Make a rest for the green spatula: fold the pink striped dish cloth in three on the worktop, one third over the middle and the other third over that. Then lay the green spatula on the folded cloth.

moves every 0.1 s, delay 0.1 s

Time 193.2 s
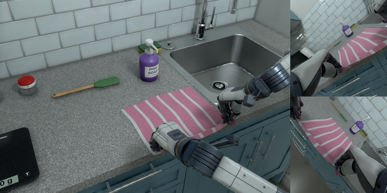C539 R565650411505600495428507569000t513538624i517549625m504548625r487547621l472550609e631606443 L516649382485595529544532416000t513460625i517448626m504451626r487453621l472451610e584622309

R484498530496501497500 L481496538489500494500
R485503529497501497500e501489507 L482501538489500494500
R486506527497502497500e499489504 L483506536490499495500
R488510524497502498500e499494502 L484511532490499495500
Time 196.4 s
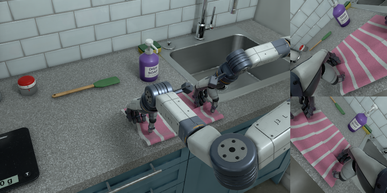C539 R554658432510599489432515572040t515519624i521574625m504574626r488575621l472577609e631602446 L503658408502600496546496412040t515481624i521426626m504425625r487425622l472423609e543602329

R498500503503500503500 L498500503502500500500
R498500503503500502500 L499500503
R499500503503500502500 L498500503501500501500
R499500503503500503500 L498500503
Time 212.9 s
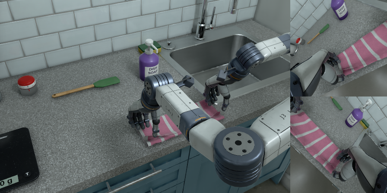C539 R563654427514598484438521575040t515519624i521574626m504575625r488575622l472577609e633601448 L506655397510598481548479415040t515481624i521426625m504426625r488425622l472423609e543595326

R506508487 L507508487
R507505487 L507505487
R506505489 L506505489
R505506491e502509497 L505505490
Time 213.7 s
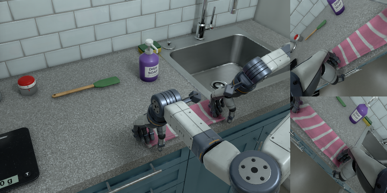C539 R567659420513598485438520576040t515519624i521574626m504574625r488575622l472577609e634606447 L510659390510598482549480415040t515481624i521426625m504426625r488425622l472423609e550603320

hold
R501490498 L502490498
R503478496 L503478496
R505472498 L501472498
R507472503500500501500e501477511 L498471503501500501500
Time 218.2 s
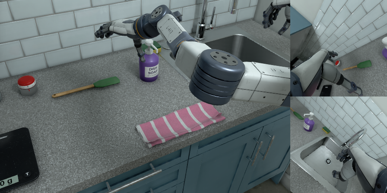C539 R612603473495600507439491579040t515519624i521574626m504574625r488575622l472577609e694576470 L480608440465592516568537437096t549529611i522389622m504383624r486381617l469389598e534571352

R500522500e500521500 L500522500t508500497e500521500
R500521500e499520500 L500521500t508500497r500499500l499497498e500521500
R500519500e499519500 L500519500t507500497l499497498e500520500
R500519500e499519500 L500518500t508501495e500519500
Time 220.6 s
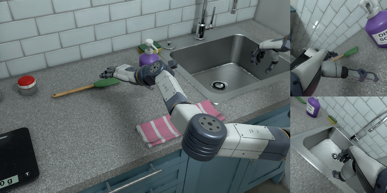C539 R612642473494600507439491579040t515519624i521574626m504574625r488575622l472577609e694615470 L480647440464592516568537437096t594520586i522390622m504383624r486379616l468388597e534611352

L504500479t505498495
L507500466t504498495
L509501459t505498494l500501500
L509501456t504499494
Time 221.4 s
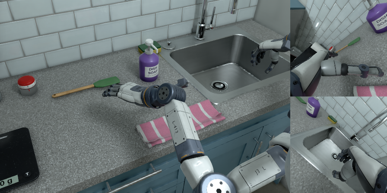C539 R612642473494600507439491579040t515519624i521574626m504574625r488575622l472577609e694615470 L486647414464592517568538437096t605515574i522390622m504383624r486379616l469389597e540635330

L502500489t505499491l500498499
Lt504499492
L500500500t503500494
Lt503500491
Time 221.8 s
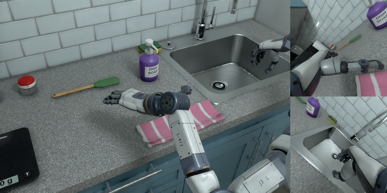C539 R612642473494600507439491579040t515519624i521574626m504574625r488575622l472577609e694615470 L488647408464592516568537437096t612508566i522390622m504383624r486379616l469389598e543640327

Lt504499490
Lt503500491e499506504
Lt502500493e499511506
L499500499t503499490e499513508
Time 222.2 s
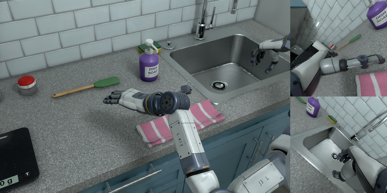C539 R612642473494600507439491579040t515519624i521574626m504574625r488575622l472577609e694615470 L488647408465592516568537437096t617504557i522389622m504383624r486379616l469389597e542641327

Le500513507
L500500500500499500500e499513510
Le500515510
L500500500e500516511
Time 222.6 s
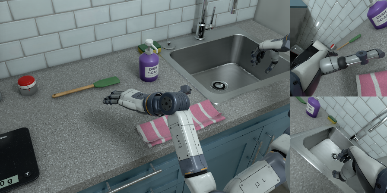C539 R612642473494600507439491579040t515519624i521574626m504574625r488575622l472577609e694615470 L487647408465592516569537437096t620499549i522389622m504383624r486379616l469389597e542647331

Le500515512
L500501499e501517514
Le501517516
L497501504e499511516
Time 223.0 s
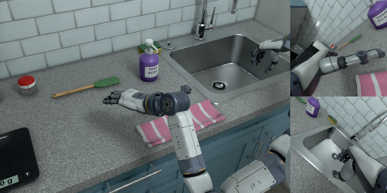C539 R612642473494600507439491579040t515519624i521574626m504574625r488575622l472577609e694615470 L488647407465592516569537438096t620500548i522389622m504383624r486379616l469389597e542656338

L490501515502500500500e495500513
L484502526504500499500e491490512
L479503534505500498500e489487516
L476503538506500498500e489492528
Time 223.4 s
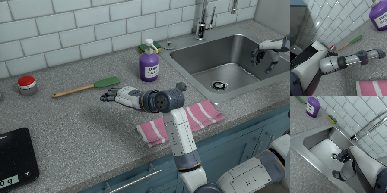C539 R612642473494600507439491579040t515519624i521574626m504574625r488575622l472577609e694615470 L483648416466592519569538439096t620501548i522389622m504383624r486379616l469389597e539653345

L475503540507500498500e492498536
L475504541507500498500
L476505540507500499500
L477507538506500499500
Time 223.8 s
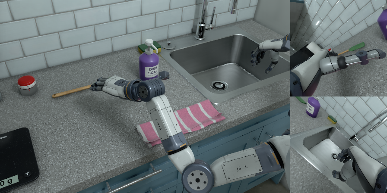C539 R612642473494600507439491579040t515519624i521574626m504574625r488575622l472577609e694615470 L472650434470591527571541442096t620501548i522389622m504383624r486379616l469389597e536652362

L480509534504500499500
L483511530503500500500
L484513526
L485515524
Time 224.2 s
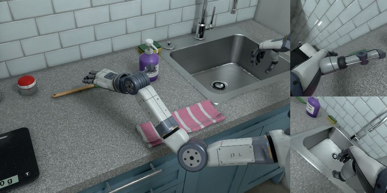C539 R612642473494600507439491579040t515519624i521574626m504574625r488575622l472577609e694615470 L465653447471590531571542444096t620501548i522389622m504383624r486379616l469389597e536650373

L486517524
L487517523
L488515519
L491511513
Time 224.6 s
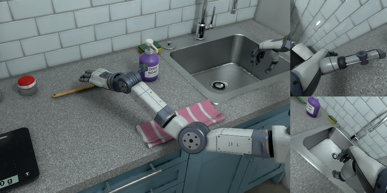C539 R612642473494600507439491579040t515519624i521574626m504574625r488575622l472577609e694615470 L458660458471590532571543444096t620501548i522389622m504383624r486379616l469389597e538643388

L496506506i500496498
hold
hold
hold
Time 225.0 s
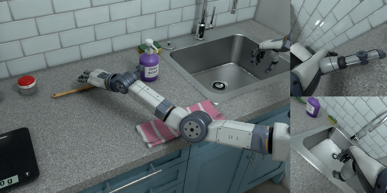C539 R612642473494600507439491579040t515519624i521574626m504574625r488575622l472577609e694615470 L457662461470590532571543444096t620501548i522388622m504383624r486379616l469389597e539641390

L500508500
L500515500
L500518500500500499500
L500516500
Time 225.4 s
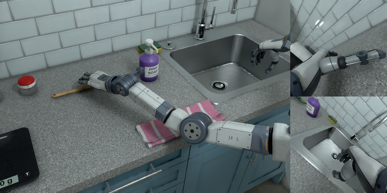C539 R612642473494600507439491579040t515519624i521574626m504574625r488575622l472577609e694615470 L457666461470590532571543444096t620501548i522388622m504383624r486379616l469389597e539643390

L500510500
hold
Lm500501500
Lm500501501
Lm500502501
L502501497499500499500
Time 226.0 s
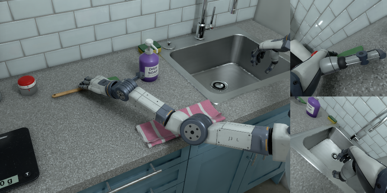C539 R612642473494600507439491579040t515519624i521574626m504574625r488575622l472577609e694615470 L457670461471590532571543444096t620502547i522388621m504383623r486379616l469389597e540643390

L505501493498500498500
L507500489498500497500m500503501
L509499487497500496500i501496498
L510498485496500495500m499504501
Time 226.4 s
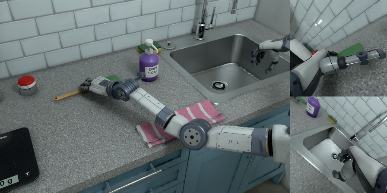C539 R612642473494600507439491579040t515519624i521574626m504574625r488575622l472577609e694615470 L459669458473591531572541443096t620502547i522387621m504383624r486379616l469389597e539647386

L511498485496500495500i501496498m499505501
L511498485497500496500m499506501
L511498484497500496500i500499500
L512499481i500502501m500505502
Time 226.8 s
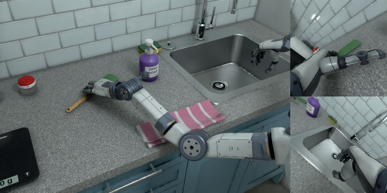C539 R612642473494600507439491579040t515519624i521574626m504574625r488575622l472577609e694615470 L463668452478594526574534442096t620502547i523383619m504384623r486379616l469389597e538650380

L514500478499500498500i499504502m500503502
L516500477i499506503m501502502
L517500477499500498500i499504502m501501501
L516500477i500500499m501500501
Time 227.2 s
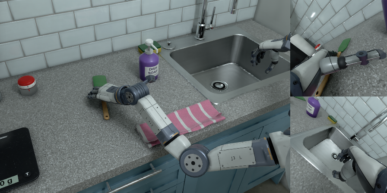C539 R612642473494600507439491579040t515519624i521574626m504574625r488575622l472577609e694615470 L470667441480595524575531441096t620502547i522388622m504384624r486379616l469389597e538656365

L516500477499501498500m500501500
L516500478m499501499
L516500478499500499500i501496498m498500499
L514500480m498500499
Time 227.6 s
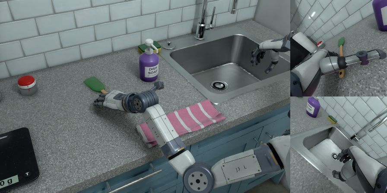C539 R612642473494600507439491579040t515519624i521574626m504574625r488575622l472577609e694615470 L478667431481595524575529441096t620502547i522390622m504383624r486379616l469389597e539658353

L512499483499500499500m498501499
L507499490i500496498m499502500
Lm501501501
Lm502500501
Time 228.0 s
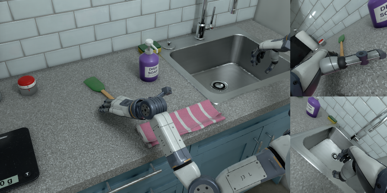C539 R612642473494600507439491579040t515519624i521574626m504574625r488575622l472577609e694615470 L482667425482596523575528441096t620502547i522389622m502384623r486379616l469389597e541658348

hold
L500499500
L499490500m501499501
L498480502500500499500
L497477504500499499500m499500500
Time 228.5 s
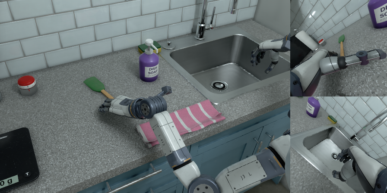C539 R612642473494600507439491579040t515519624i521574626m504574625r488575622l472577609e694615470 L482665425482596523575528441096t620502547i522388622m504383624r486379616l469389597e540657348

L497480506500497498500m499501499
L495484507500493496500
L494486507501489494500
L494486509502487493500
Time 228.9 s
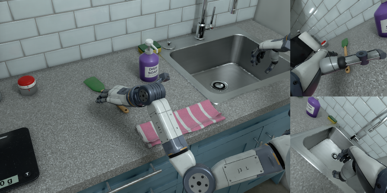C539 R612642473494600507439491579040t515519624i521574626m504574625r488575622l472577609e694615470 L480656427485597521581524447096t620502547i522388622m504384623r486379616l469389597e536651356

L494486510501487493500
L494486510501488493500
L493486510501487493500
L493486509501487493500
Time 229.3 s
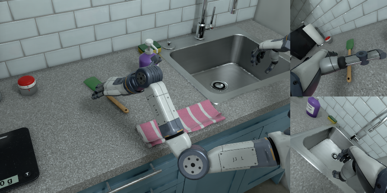C539 R612642473494600507439491579040t515519624i521574626m504574625r488575622l472577609e694615470 L478650431491597521591516462096t620502547i522388622m504384623r486379616l469389597e534647365

L494486509501488493500
L495488508501490494500
L496491507501492496500
L497495504500495498500
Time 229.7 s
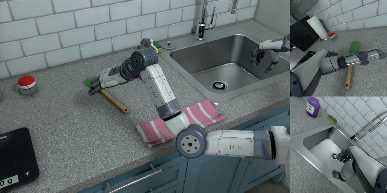C539 R612642473494600507439491579040t515519624i521574626m504574625r488575622l472577609e694615470 L475644435498598521598507479096t620502547i522388622m504384623r486379616l469389597e534640377

hold
hold
hold
Lt499502503i500498499m500501501
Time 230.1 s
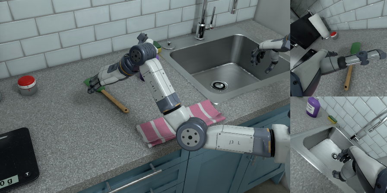C539 R612642473494600507439491579040t515519624i521574626m504574625r488575622l472577609e694615470 L474643436499598521598505483096t620502547i522388622m504384623r486379616l469389597e534638380

Lt487510528i498500500m500520502r500509503l500501501
Lt462516552i495503501m501554490r501544504l502520509
Lt433515559i494506502m502565464r502571481l507555504
Lt411503544m502544454r504564454l509567476
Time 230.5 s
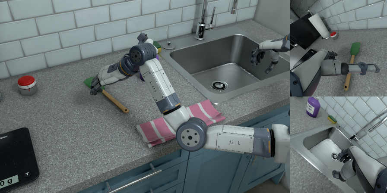C539 R612642473494600507439491579040t515519624i521574626m504574625r488575622l472577609e694615470 L474643436499598521598505483087t581517601i517391623m504439610r485428617l472416607e534638380

Lm502517468r504532454l505545455
Lr502508474l504514464
Lm500501493l502499484
Lr500500494l502500494
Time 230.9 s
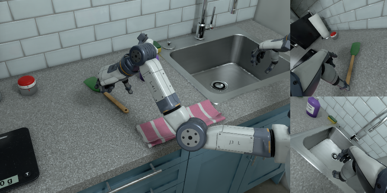C539 R612642473494600507439491579040t515519624i521574626m504574625r488575622l472577609e694615470 L474643436499598521598505483072t516512623i515394624m506456579r490460572l477461564e534638380

L499501501501498500500t499485501i499512502r500499495
L498503504503493500500t500484500i500512502
L497506506504489501500t500487497i500512500
L496506507505488501500t500491492i500511492
